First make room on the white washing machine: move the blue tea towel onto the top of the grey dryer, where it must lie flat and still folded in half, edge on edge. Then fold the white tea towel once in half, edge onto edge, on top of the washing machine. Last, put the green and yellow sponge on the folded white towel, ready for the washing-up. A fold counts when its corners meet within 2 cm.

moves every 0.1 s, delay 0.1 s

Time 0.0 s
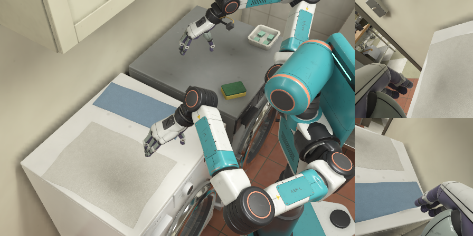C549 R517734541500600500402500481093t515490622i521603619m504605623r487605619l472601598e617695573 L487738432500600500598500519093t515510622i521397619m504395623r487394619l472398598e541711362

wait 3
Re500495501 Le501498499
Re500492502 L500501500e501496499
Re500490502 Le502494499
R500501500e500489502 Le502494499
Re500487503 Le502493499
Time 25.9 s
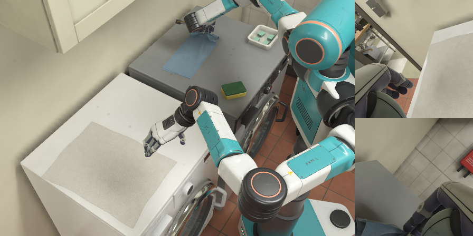C549 R531785639515595528545468583000t515538622i522551620m506550624r487548619l473551606e577702586 L488738432500600500598500519093t515510622i521397619m504395623r487394619l472398598e545689360

R501514501498500501500
R504510506496499503500
R504505507496500503500
R503502506497500502500
hold
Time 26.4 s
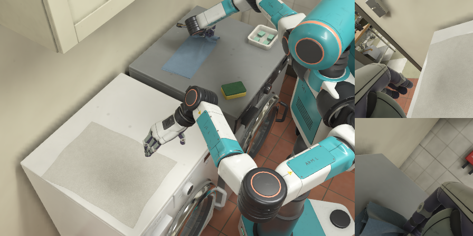C549 R532791641512596524546473585000t515538622i522551620m506550624r487548619l473551606e578704586 L488738432500600500598500519093t515510622i521397619m504395623r487394619l472398598e545689360

R501500501
hold
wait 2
Rt504527486i498486494m499491495r500503501l499502500
Rt502510495i499501500m499505499r499512502l499509502
Rt500489500i499513503m499521500r499521501l498520502
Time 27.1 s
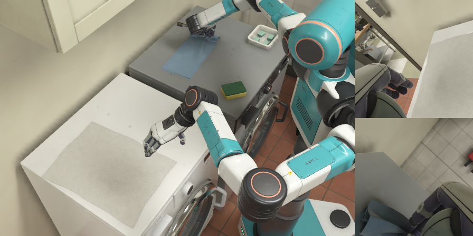C549 R532791642512596524545474585000t515539621i523552620m504550623r487551620l472554607e578703586 L488738432500600500598500519093t515510622i521397619m504395623r487394619l472398598e545689360

Rt500480501i499524503m500526500r500524499l500523500
Rt500476502i499522502
Rt500487501i500514500m500510499
Ri500506499m500503499r501504499l501504499
hold
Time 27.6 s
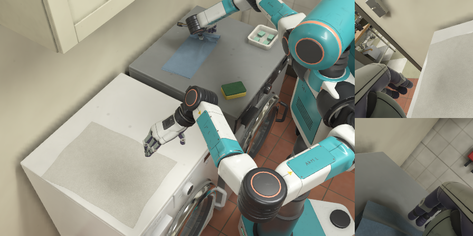C549 R532791642512596524545474585043t515518622i521577624m504576623r487575619l472577607e578704586 L488738432500600500598500519093t515510622i521397619m504395623r487394619l472398598e545689360

Ri500499499r500501500
Ri500499500l500501500
hold
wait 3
R501499501496500502500
R502498501492500504500
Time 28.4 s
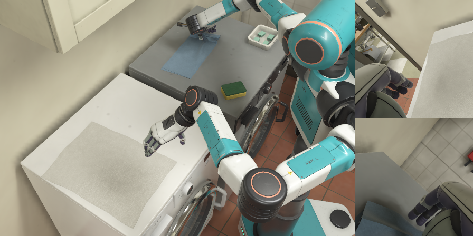C549 R532791642512596523545474585043t515519622i521576623m504576623r487576619l473578607e578704586 L488738432500600500598500519093t515510622i521397619m504395623r487394619l472398598e545689360

R502497502489500505500
R501497502487500506500
R501496502486500507500
R502496502485500508500
R502497502485501508500
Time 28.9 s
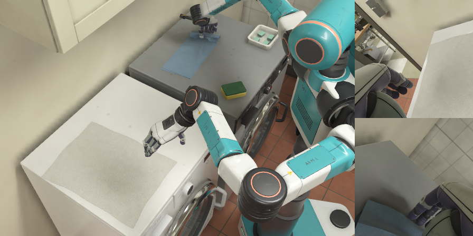C549 R532790642500600500547500588043t515519622i521576623m504576623r487576619l473578607e576690586 L488738432500600500598500519093t515510622i521397619m504395623r487394619l472398598e545689360

R501498502485501508500
R501500502487500507500
R501501502489500506500
R501502501492500504500
R501502501494500503500
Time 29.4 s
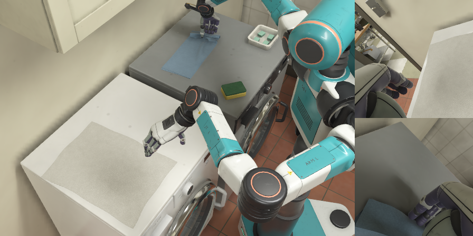C549 R532790642487596476546527585043t515519622i521576623m504576623r487576619l473578607e577689586 L488738432500600500598500519093t515510622i521397619m504395623r487394619l472398598e545689360

hold
hold
hold
R500497498
R499495496
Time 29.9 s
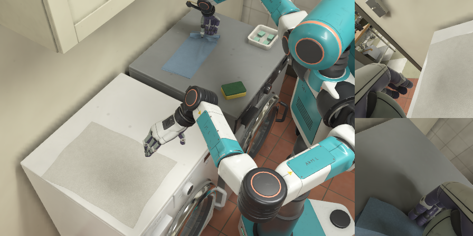C549 R532790642485595473545531584043t515519622i521576623m504576623r487576619l473578607e577689586 L488738432500600500598500519093t515510622i521397619m504395623r487394619l472398598e545689360

R497497494
R496500494500499500500
R498503496
R500504498
hold
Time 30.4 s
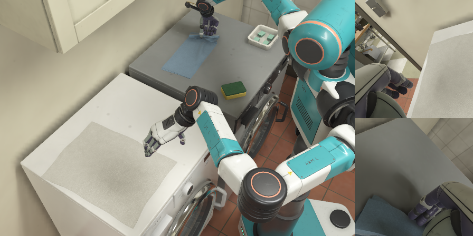C549 R531790640486595473545531584043t515519622i521576623m504576623r487576619l473578607e577688586 L488738432500600500598500519093t515510622i521397619m504395623r487394619l472398598e545689360

R500501500
R500500500
hold
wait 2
R501500500
R501501500
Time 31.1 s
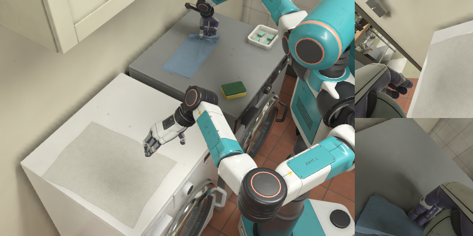C549 R531791639486595472545531584043t515519622i521576623m504576623r487576619l473578607e577689586 L488738432500600500598500519093t515510622i521397619m504395623r487394619l472398598e545689360

R500502500
R500503500
hold
R500502499
hold
Rm500501501
hold
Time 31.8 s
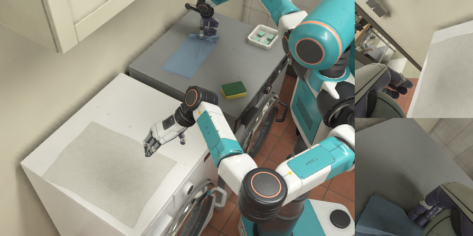C549 R531791640486595473545531584042t515519622i521576623m504575623r487576619l473578607e577690586 L488738432500600500598500519093t515510622i521397619m504395623r487394619l472398598e545689360

R501502501500500500500
R503502504m500502501
R505502508501500500500
R507502511502500499500i500502499m500504501
R508503513
R508502514502501499500m500505501
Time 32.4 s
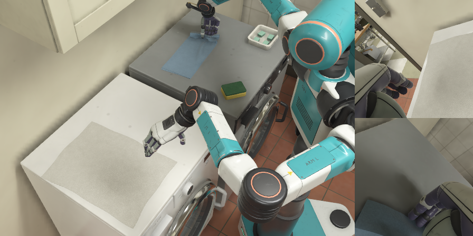C549 R533792644487596475545528585042t515519622i521576622m504573623r487576619l473578607e577692586 L488738432500600500598500519093t515510622i521397619m504395623r487394619l472398598e545689360

R508502514502501499500
R508502513502500499500i500500501m500506501
R508502513502500499500i500499501
R509502514502500499500m500507501
R508502513502500499500
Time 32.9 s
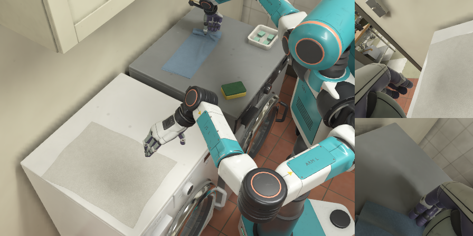C549 R537792652489597479546524586042t515519622i521576623m504575623r487576619l473578607e578696587 L488738432500600500598500519093t515510622i521397619m504395623r487394619l472398598e545689360

R507502511
R505502509501500500500
R504503507501500500500m500505501
R503503504
R502502502
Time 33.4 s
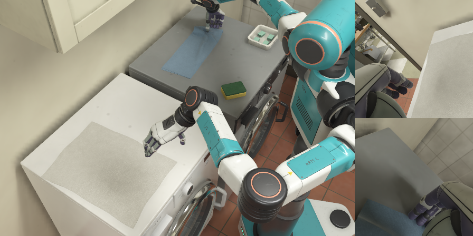C549 R540792656490598481546521586043t515519622i521576623m504576622r487576619l473578607e578699587 L488738432500600500598500519093t515510622i521397619m504395623r487394619l472398598e545689360

R501502500500500500500
hold
hold
R501490500
R499479498500500500500
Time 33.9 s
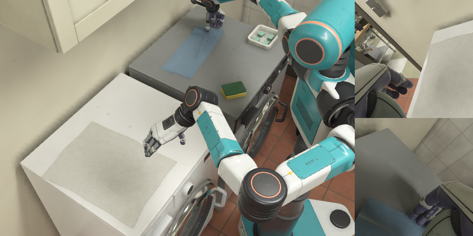C549 R540792656490598482546521586043t515519622i521576623m504577623r487576619l473578607e578699587 L488738432500600500598500519093t515510622i521397619m504395623r487394619l472398598e545689360

R492473488502499500500m500500501
R485475473502497499500m500496500
R479483464503496498500m500496499
R476494459504496498500m500497499
R475499457504496498500
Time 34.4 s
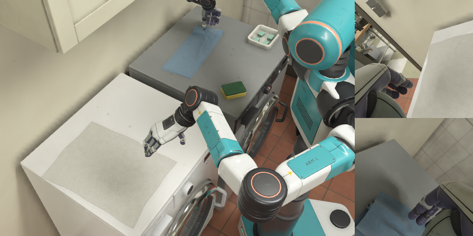C549 R531781642493599487542515589043t515519622i521576623m504577623r487576619l473578607e574678584 L488738432500600500598500519093t515510622i521397619m504395623r487394619l472398598e545689360

R474498457504496498500
R474498457504496498500e487491493
R474498457504495498500
R475499457504495498500
R475498457504496499500
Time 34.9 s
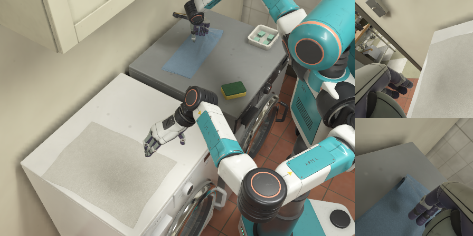C549 R517780619498600495535505594043t515519622i521576623m504577623r487576619l473578607e567674581 L488738432500600500598500519093t515510622i521397619m504395623r487394619l472398598e545689360

R475500457504496499500e483504494
R475502458503496498500e477506491
R476508459502497499500e473507488
R478515461e469507484
R482520468
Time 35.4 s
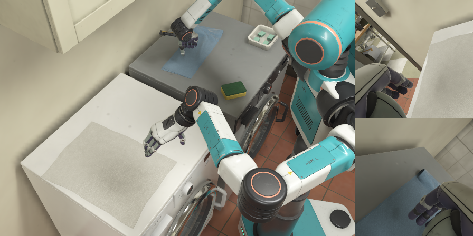C549 R504784596500600501529499596043t515519622i521576623m504577623r487576619l473578607e554677575 L488738432500600500598500519093t515510622i521397619m504395623r487394619l472398598e545689360

R487523476
R494521487
R499517496
R500509500
hold
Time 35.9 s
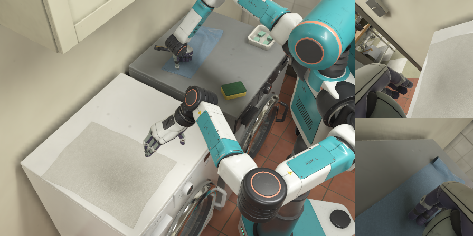C549 R501793589500600500529500596043t515519622i521576623m504577623r487576619l473578607e545682569 L488738432500600500598500519093t515510622i521397619m504395623r487394619l472398598e545689360

R501501500
hold
Rm500499500
hold
hold
R501502500
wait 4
R500501498
R497501495
R495502490
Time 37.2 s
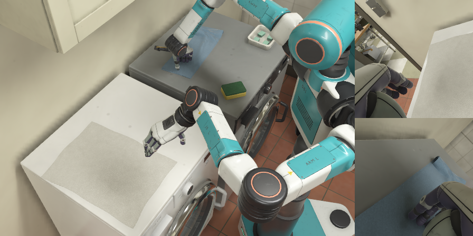C549 R500793589500600500529500596042t515520622i521576623m504576623r487576619l473578607e545682569 L488738432500600500598500519093t515510622i521397619m504395623r487394619l472398598e545689360

R493502485
R491501482
R491501482t500497501
R491502483
R492502485
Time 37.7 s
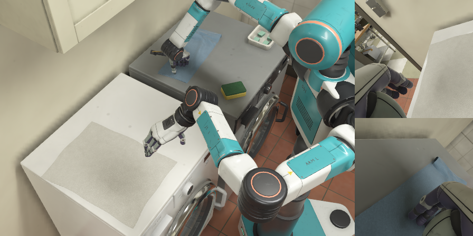C549 R496793581500600500529500596041t515520622i521576623m504576623r487576619l473578607e540682565 L488738432500600500598500519093t515510622i521397619m504395623r487394619l472398598e545689360

R494502487m500499500
R496502491
R498501495t500496501
hold
Rt500496500
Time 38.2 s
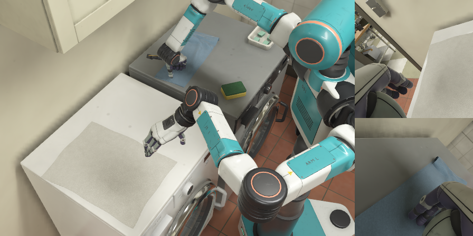C549 R493793575500600500529500596041t515520622i521576623m504576623r487576619l473578607e537682561 L488738432500600500598500519093t515510622i521397619m504395623r487394619l472398598e545689360

Rt500496500m500499499
hold
Re495497494
R500494500e502496501
R500483500m500501501
R503473508499501500500t500501500
